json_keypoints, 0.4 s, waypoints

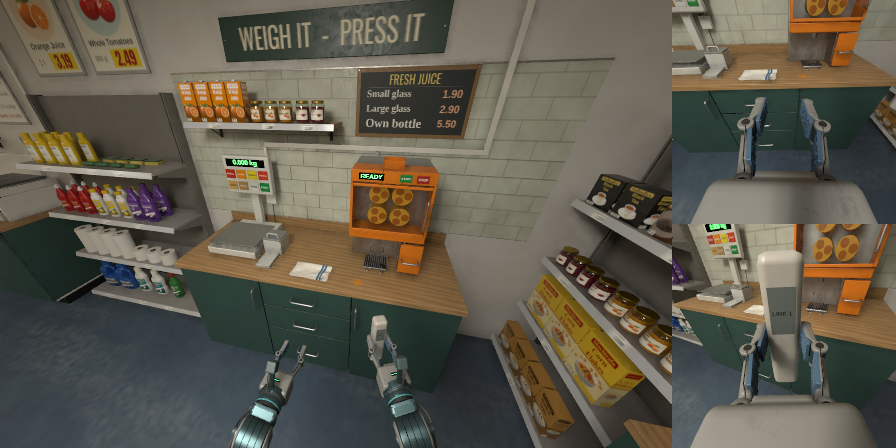R 502 -130 242, 99 17 0, 17 -99 0, 39. L 494 121 212, 97 -24 -10, -24 -97 -6, 44. Base. Head 0 28. Camera 83 -5 862, 88 0 -48, 0 -100 0
{"right": {"points": [383.5, -150.2, 242.6, 496.7, -100.7, 242.5, 506.8, -159.1, 242.4]}, "left": {"points": [377.9, 149.9, 224.1, 486.1, 90.7, 210.2, 501.6, 152.2, 213.9]}, "base": [0.0, 0.0, 0.000], "head": [-0.001, 0.497]}

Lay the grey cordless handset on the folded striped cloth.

{"right": {"points": [384.7, -150.2, 242.3, 498.8, -105.6, 242.1, 507.1, -154.4, 242.1]}, "left": {"points": [379.1, 149.7, 223.7, 487.2, 90.3, 209.6, 502.8, 151.8, 213.4]}, "base": [71.2, 60.2, -0.032]}
